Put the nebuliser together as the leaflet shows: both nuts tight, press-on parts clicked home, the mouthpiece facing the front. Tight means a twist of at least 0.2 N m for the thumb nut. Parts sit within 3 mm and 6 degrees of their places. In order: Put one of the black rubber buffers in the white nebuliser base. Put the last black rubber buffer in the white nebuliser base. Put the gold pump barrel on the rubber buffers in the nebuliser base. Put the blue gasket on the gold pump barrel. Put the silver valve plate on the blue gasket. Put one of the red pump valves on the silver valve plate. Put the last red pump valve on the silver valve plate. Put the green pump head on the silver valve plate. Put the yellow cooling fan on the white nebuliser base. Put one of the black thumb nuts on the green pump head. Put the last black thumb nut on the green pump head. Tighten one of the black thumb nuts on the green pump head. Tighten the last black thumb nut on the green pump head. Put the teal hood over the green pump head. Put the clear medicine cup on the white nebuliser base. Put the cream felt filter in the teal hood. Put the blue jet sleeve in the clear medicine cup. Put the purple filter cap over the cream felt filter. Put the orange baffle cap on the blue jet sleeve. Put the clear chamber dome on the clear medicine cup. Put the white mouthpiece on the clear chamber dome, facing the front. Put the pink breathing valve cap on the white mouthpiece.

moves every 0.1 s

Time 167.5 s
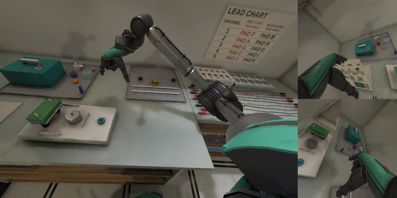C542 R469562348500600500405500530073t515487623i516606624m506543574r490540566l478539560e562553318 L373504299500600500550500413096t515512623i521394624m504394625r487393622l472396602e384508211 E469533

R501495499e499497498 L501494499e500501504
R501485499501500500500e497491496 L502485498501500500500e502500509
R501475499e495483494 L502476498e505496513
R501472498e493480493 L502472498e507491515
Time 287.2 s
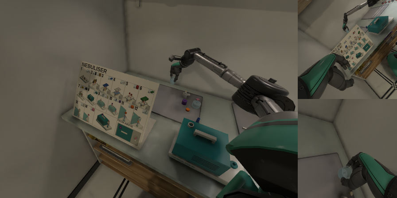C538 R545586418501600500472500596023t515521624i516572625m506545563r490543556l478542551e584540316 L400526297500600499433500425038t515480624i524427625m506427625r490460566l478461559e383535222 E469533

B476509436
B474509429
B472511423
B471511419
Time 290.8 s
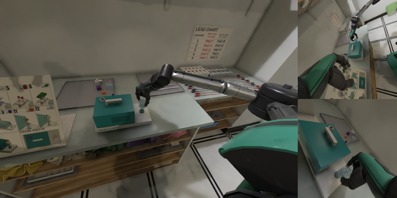C538 R495592359499600499429500570023t516521624i516572625m506545563r490543556l478542551e592542310 L400526297500600500433500425038t515480624i524427625m506427625r490460566l478461559e383535222 E469533

R500501500
R500500500
hold
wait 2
Rt500514497
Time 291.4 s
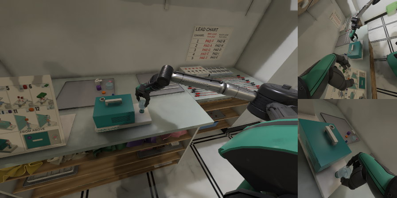C538 R495592359499600500429500570023t516521624i516572625m506545563r490543556l478542551e592542310 L400526297500600500433500425038t515480624i524427625m506427625r490460566l478461559e383535222 E469533

hold
R501499500
hold
hold
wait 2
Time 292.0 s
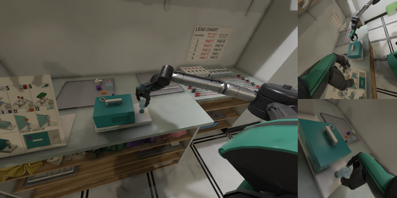C538 R495592359499600500429500570023t515521624i516572625m506545563r490543556l478542551e593542310 L400526297500600500433500425038t515480624i524427625m506427625r490460566l478461559e383535222 E469533

R498501499
R497502499
R498504499
R500505500
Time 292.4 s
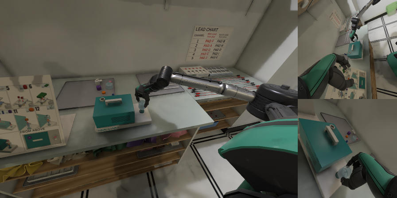C538 R494593359499600500429500570023t515521624i516572625m506545563r490543556l478542551e592542310 L400526297500600500433500425038t515480624i524427625m506427625r490460566l478461559e383535222 E469533

R500505500
R500505500
R500505500
R500505500
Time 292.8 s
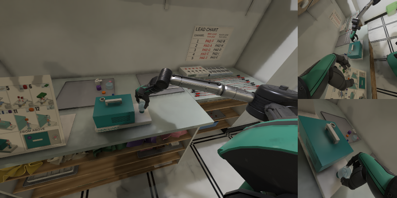C538 R494596359499600500429500570023t515521624i516572625m506545563r490543556l478542551e592543310 L400526297500600500433500425038t515480624i524427625m506427625r490460566l478461559e383535222 E469533

R500505499
R500505499
R500505500
R501507500
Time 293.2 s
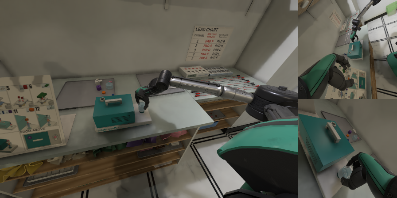C538 R494597359499600500429499570023t515521624i516572625m506545563r490543556l478542551e592544310 L400526297500600500433500425038t515480624i524427625m506427625r490460566l478461559e383535222 E469533

R501508500
R501499500
hold
hold
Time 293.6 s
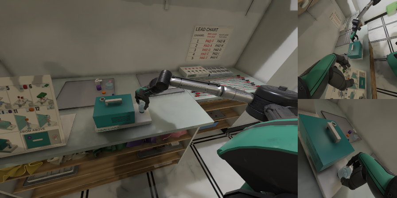C538 R494597358499600500429500570023t516521624i516572625m506545563r490543556l478542551e592543310 L400526297500600499433500425038t515480624i524427625m506427625r490460566l478461559e383535222 E469533

hold
hold
hold
R501499500
R501498500
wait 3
Rt500507499i500493499
Rt499500500i500499500
Rt500499500i500501500
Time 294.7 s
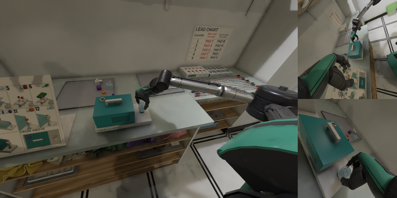C538 R495597359499600500429500570024t516520624i515573625m506545563r490543556l478542551e592543310 L400526297500600500433500425038t515480624i524427625m506427625r490460566l478461559e383535222 E469533

Rt500498500i500501500
Rt500498500i500502500
Rt500497500i500502500
Rt500494500i500507500m500499504r500498504l500499502
Ri500505500m500500506r500499503l501497503
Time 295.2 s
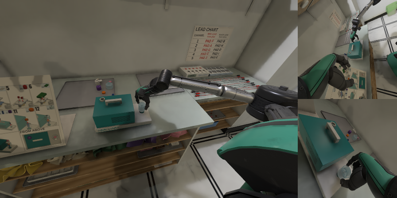C538 R495597359499600500429500570031t516515624i515579626m506544565r490542558l478541552e592543310 L400526297500600500433500425038t515480624i524427625m506427625r490460566l478461559e383535222 E469533

Rm500500506r500498507l501498505
Rm500500506
R500492500m500499505r500500504
R500477500r500500502l500500502
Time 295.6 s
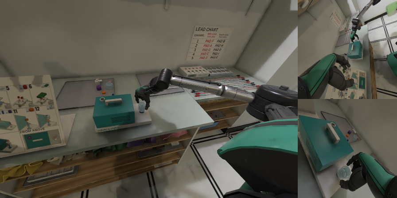C538 R495594359499600500429499570034t516513624i515580625m506543573r490541563l479539557e592543310 L400526297500600499433500425038t515480624i524427625m506427625r490460566l478461559e383535222 E469533

R511471509500503500500m500500502r500500502
R530476526500506499500l500500502
R545486540500509500500r500500502l500500502
R551495546499512500500
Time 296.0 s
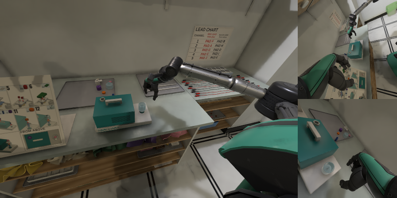C538 R507586371499600500436499576034t516513624i515580625m506544574r490541566l478539559e596539308 L400526297500600500433500425038t515480624i524427625m506427625r490460566l478461559e383535222 E469533

R552501546499513500500t499500500
R550502545500511499500
R541500538501508500500
R531500527501506500500
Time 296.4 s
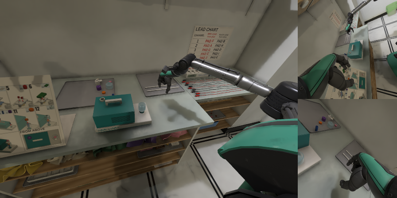C538 R526587388500600500447500585034t515513624i515580625m506544574r490541566l478539560e598538306 L400526297500600500433500425038t515480624i524427625m506427625r490460566l478461559e383535222 E469533

R519500516
R508500507
hold
hold
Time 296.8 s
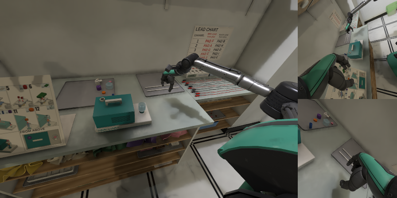C538 R529587391500600500449500586034t515513624i515580625m506544574r490541566l478539560e598538306 L400526297500600500433500425038t515480624i524427625m506427625r490460566l478461559e383535222 E469533

hold
hold
hold
B501498506
B503495516
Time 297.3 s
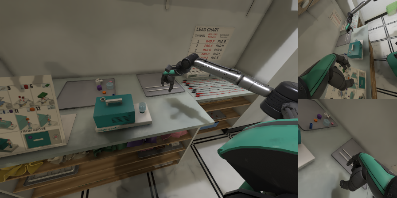C537 R529587391500600500449500586034t515513624i515580625m506544574r490541566l478539560e598538305 L400526297500600500433500425038t515480624i524427625m506427625r490460566l478461559e383535223 E469533

B506491528
B509488539
B511485550
B513482560
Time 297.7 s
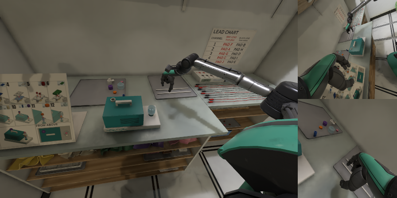C538 R529587391500600500449500586034t515513624i515580625m506544574r490541566l478539560e599538303 L400526297500600500433500425038t515480624i524427625m506427625r490460566l478461559e383535224 E469533

R500500500 B515479568
B517478574
B518477578
B518476582
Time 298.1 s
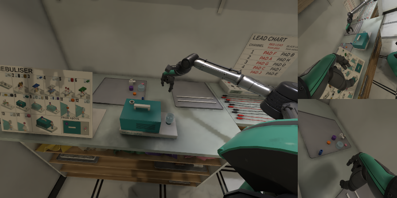C538 R529587391500600500449500586034t515513624i515580625m506544574r490541566l478539560e600538301 L400526297500600500433500425038t515480624i524427625m506427625r490460566l478461559e382535224 E469533

B518475583
B519475582
B518476580
B517477576
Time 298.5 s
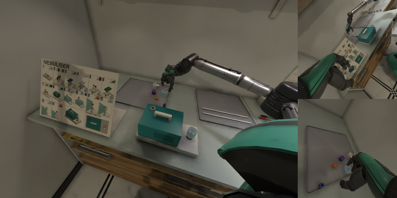C538 R529587391500600500449500586034t515513624i515580625m506544574r490541566l478539560e599538302 L400526297500600500433500425038t515480624i524427625m506427625r490460566l478461559e382535224 E469533

B515479569
B514481561
B511485552
B509487542
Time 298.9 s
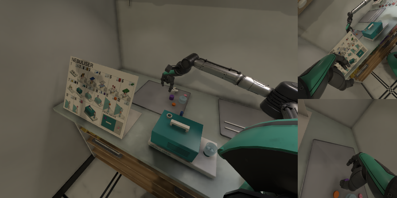C538 R529587391500600500449500586034t515513624i515580625m506544574r490541566l478539560e599538303 L400526297500600499433500425038t515480624i524427625m506427625r490460566l478461559e383535223 E469533

B506491531
B504494519
hold
hold
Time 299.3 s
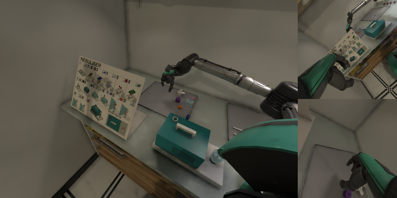C538 R529587391500600500449500586034t515513624i515580625m506544574r490541566l478539560e598538306 L400526297500600500433500425038t515480624i524427625m506427625r490460566l478461559e383535222 E469533

hold
hold
hold
R511503509500501500500t500501500i499499500
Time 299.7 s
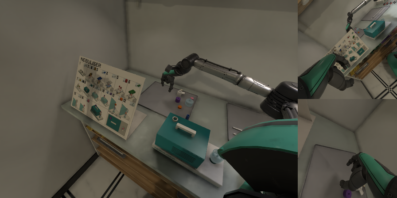C538 R530587391500600500449500586034t515513624i515580625m506544574r490541566l478539560e598538306 L400526297500600500433500425038t515480624i524427625m506427625r490460566l478461559e383535222 E469533

R523507518500503500500t500507500i499493500
R536512529500506500500t500512500i499488500
R544514536500509501500t501504500i501496500
R550516541500511501500i500498500
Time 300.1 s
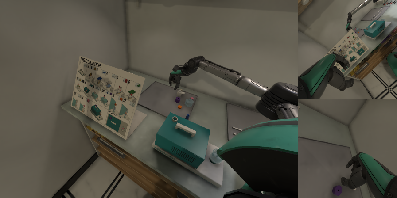C538 R545592404499600500458500591022t515521624i515572626m506544574r490541566l478539560e596540307 L400526297500600500433500425038t515480624i524427625m506427625r490460566l478461559e383535222 E469533

R551517541500512500500t500502500i500497500
R548518539501511500500
R542518535501509500500
R530519525501506500500t500503499i501495499
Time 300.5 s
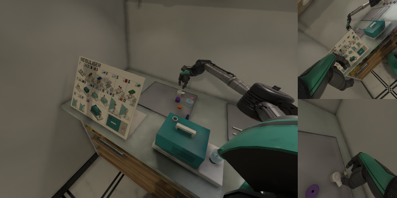C538 R564600419499600499471500596019t515523624i515569626m507544574r490541566l478539560e587544313 L400526297500600500433500425038t515480624i524427625m506427625r490460566l478461559e383535222 E469533

R517517514501504500500t500508498i501491498m500500498r500500498l501500498
R507511506501502499500t500502500i500501500m500500501r500499500l501500500
Ri500503501m500500501
R500500501t500497501i499505501l500500501
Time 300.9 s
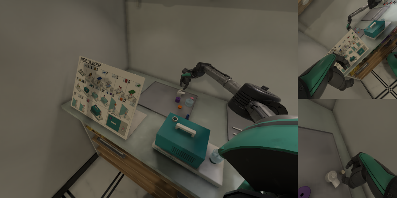C538 R567604421500600500473500596015t515526624i515568626m507544574r490540566l479539559e582546315 L400526297500600500433500425038t515480624i524427625m506427625r490460566l478461559e383535222 E469533

hold
R500500500
hold
hold
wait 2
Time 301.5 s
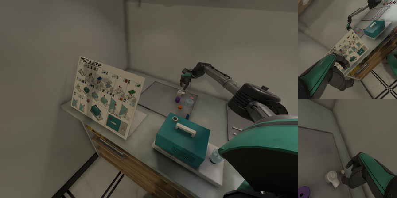C538 R567604422500600500473500596016t515525624i515568625m507544574r490540566l479539560e582546315 L400526297500600500433500425038t515480624i524427625m506427625r490460566l478461559e383535222 E469533

hold
R499500500
hold
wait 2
R499506503500493500500t500502500i500497500
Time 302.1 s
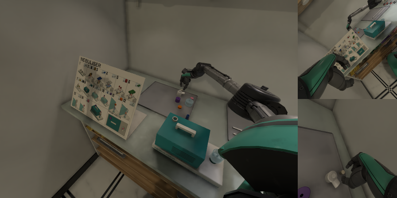C538 R567604422500600500473500596016t515525624i515568625m507544574r490540566l479539560e582546316 L400526297500600500433500425038t515480624i524427625m506427625r490460566l478461559e383535222 E469533

R498513506500487500500t501506499i501493499m500500498r500501499l500500499
R497516505500489500500t500502500i500498500m499500500r500501500l500501500
R499514502i500501500l500500501
R501508500m500500501r500500501l500500501
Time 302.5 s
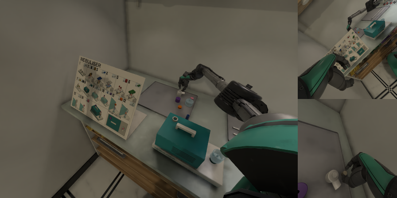C538 R566610423500600500461500592012t515528624i515565625m506544574r490541566l479539559e573548319 L400526297500600499433500425038t515480624i524427625m506427625r490460566l478461559e383535222 E469533

R501503499
hold
R500501500
hold
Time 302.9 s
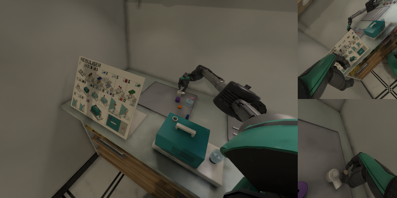C538 R567611423500600500461500592013t515527624i515567625m506544574r490540566l479539560e572548320 L400526297500600500433500425038t515480624i524427625m506427625r490460566l478461559e383535222 E469533

hold
hold
hold
Rt500505500i500495500
hold
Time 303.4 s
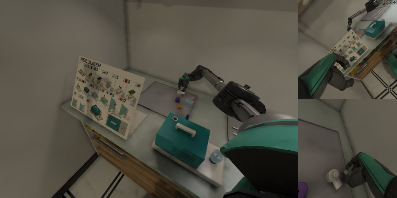C538 R566611423500600500461500592010t515529624i515565626m506544574r490540566l479539560e572548320 L400526297500600500433500425038t515480624i524427625m506427625r490460566l478461559e383535222 E469533

Ri500495500
Rt500504500i501495500
Rt500504500i501495500
Rt500502500i500496500
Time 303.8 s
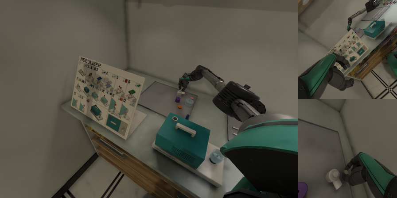C538 R566611423500600500461500592004t515533625i516560626m506544574r490540566l479539560e572548320 L400526297500600500433500425038t515480624i524427625m506427625r490460566l478461559e383535222 E469533

Rt500503499i500496499m500500499r500500499l500500499
Rt501507497i501493497m500500497r500500497l501500497
hold
Rt501510498i502491498m500500497r500500497
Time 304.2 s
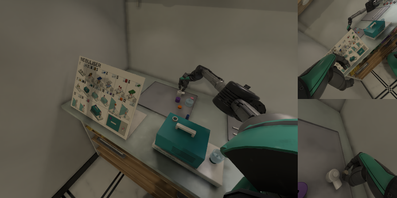C538 R566611423500600500461500592004t515533624i516559625m507544572r490540564l479539557e572548320 L400526297500600500433500425038t515480624i524427625m506427625r490460566l478461559e383535222 E469533

Ri501491498m500500497r500500497l500500497
R500492499m500500497
R499479499500499500500m500500497r500500497
R494465494500497500500m500500497r500500497l501501498
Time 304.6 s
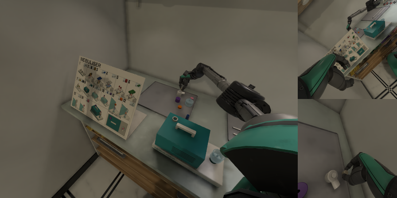C538 R566606423500600500460500592003t515533625i516559626m507544568r491540560l479539555e575547319 L400526297500600499433500425038t515480624i524427625m506427625r490460566l478461559e383535222 E469533

R484456485500494500500t501510497m500500497l501501498e536484485
R474455474500491500500m500500497r500501497l500501498e540484481
R463461465500488500500e535486480
R456468460500486500500t501509497i502490497m500500497r499501498l500501498
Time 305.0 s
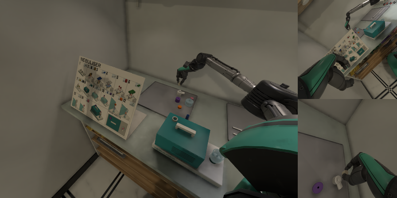C538 R554589412501600501448499585003t515534625i516559626m507544565r491541557l479540552e589542312 L400526297500600500433500425038t515480624i524427625m506427625r490460566l478461559e383536222 E469533

R452473458499485500500
R452476457499485501500
R451476457499486501500m500501499r500501499l500501499
R453477458499487500500
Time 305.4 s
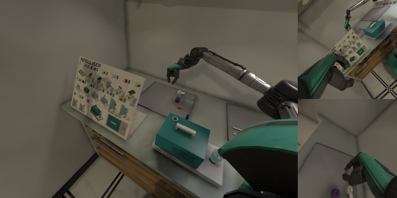C538 R534579395500600501432499573003t515534624i516559626m507545563r490542556l478542551e597538307 L400526297500600499433500425038t515480624i524427625m506427625r490460566l478461559e383536222 E469533

R456478461499489500500
R462481467499491501500
R471486475499494501500
R481491484
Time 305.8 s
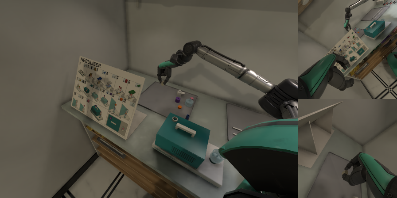C538 R520572382500600501425500566004t515534624i516559626m507545562r490542556l478542551e597537307 L400526297500600500433500425038t515480624i524427625m506427625r490460566l478461559e383535222 E469533

hold
R498498498500499500500
hold
hold
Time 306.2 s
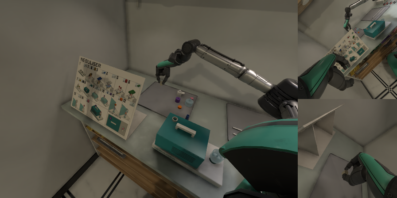C538 R519571381500600501424500565004t515534624i516559626m507545562r490542556l478542551e597537307 L400526297500600500433500425038t515480624i524427625m506427625r490460566l478461559e383536222 E469533

B498498497
B491493486
B480486469
B470480454
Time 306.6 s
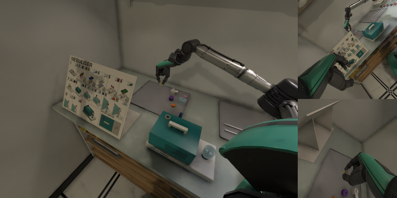C538 R519572381501600500424501565004t515534624i516559626m507545562r490542556l478542551e595537309 L400527297501600499433500425038t515480624i524427625m506427625r490460566l478461559e383535220 E469533

B464476444
B462475440
B463476442
Rt503509498i501491497r500501500 B469480451
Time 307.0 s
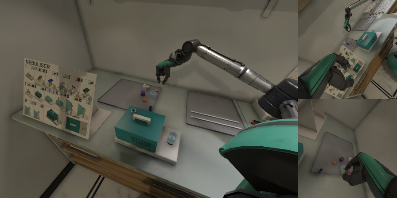C538 R519572381500600501424499565004t515534624i516559626m507545562r490542556l478542551e592537309 L400526297500600499433500425038t515480624i524427625m506427625r490460566l478461559e380536221 E469533

B478486465
B490493483
hold
Rt501510497
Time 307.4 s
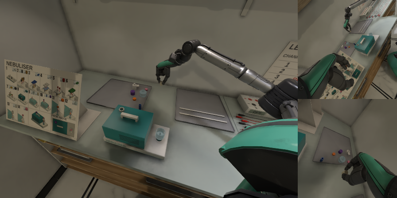C537 R519571381500600501424499565004t517533625i516559626m507545562r490543556l478542551e597537307 L400526297500600500433500425038t515480624i524427625m506427625r490460566l478461559e383535222 E469533

hold
hold
hold
R491499490500498500500
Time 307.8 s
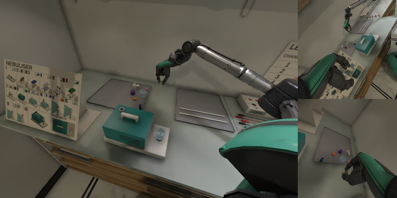C537 R519571381500600501424499565004t517534625i516559626m507545562r490543556l478542551e596537307 L400526297500600500433500425038t515480624i524427625m506427625r490460566l478461559e382536222 E469533

R477500480500496500500
R462500468500492500500
R455499460500488500500
R451499455499485500500
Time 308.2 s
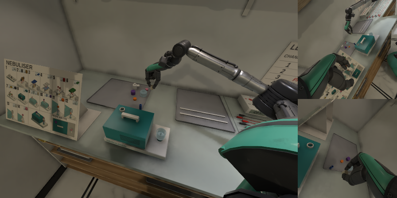C538 R503571367500600501416499554004t517534625i516559626m507545562r490543556l478542551e595539308 L400526297500600499433500425038t515480624i524427625m506427625r490460566l478461559e383536222 E469533

R450499455499484501500t500509497
R449499455499483501500 L500500500
R450500455499484501500e476508515
R453503457499486500500
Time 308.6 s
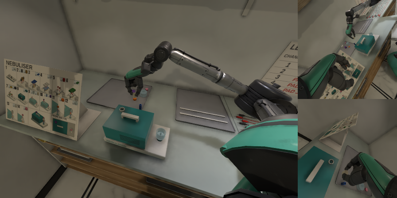C538 R483571348499600499406499534004t516534624i516559626m507545562r490543556l478542551e586543314 L400526297500600499433500425038t515480624i524427625m506427625r490460566l478461559e383535222 E469533

R458507462500489500500
R472513475500493500500
R487517488
R497513497500499501500
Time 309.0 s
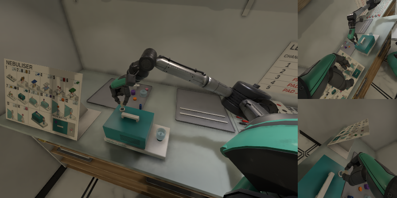C538 R473576339499600499403500526004t516534624i516559626m507545562r490543556l478542551e578546318 L400526297500600500433500425038t515480624i524427625m506427625r490460566l478461559e383536222 E469533

hold
R501501500
hold
R500500500
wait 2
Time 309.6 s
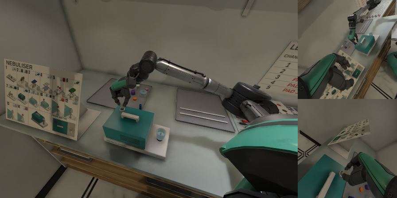C538 R473577339498600499403499525004t516534624i516559626m507545562r490543556l478542551e578547317 L400526297500600500433500425038t515480624i524427625m506427625r490460566l478461559e383536222 E469533

hold
hold
R501500500
hold
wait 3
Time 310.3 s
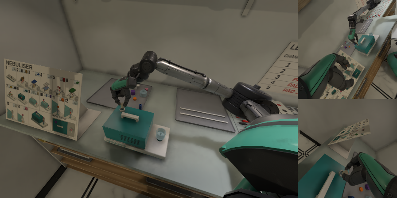C538 R473577339498600499403499525004t516534624i516559626m507545562r490543556l478542551e578547317 L400526297500600500433500425038t515480624i524427625m506427625r490460566l478461559e383536222 E469533

R499502500500500502500
R499503500
R499504500
R500505499
